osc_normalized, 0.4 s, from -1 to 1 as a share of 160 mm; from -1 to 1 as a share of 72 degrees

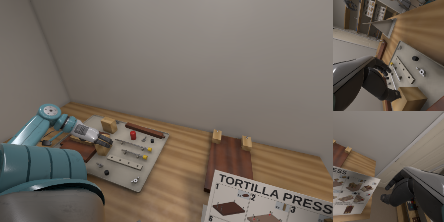R 419 -201 404, 0 0 -100, 100 0 0, 7, tips 15 31 124, 15 63 125, 7 44 74. L 202 614 108, 44 17 -88, -51 86 -9, 56, tips 15 -11 125, 24 -83 125, 6 -82 126. Base. Head 49 35. Camera 99 67 607, 54 62 -57, 76 -65 0

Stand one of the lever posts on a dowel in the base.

[0.000, 0.000, 0.000, 0.000, 0.000, 0.000, 0.85, 0.000, 0.000, 0.000, 0.000, 0.000, 0.000, 0.000, 0.000, 0.000, -0.012, 0.163, -0.022, 0.060, 0.001, 0.079, -0.17, 0.000, 0.000, 0.000, 0.000, 0.000, 0.000, 0.000, 0.000, 0.000, 0.000, 0.000, 0.000, 0.000, 0.000]
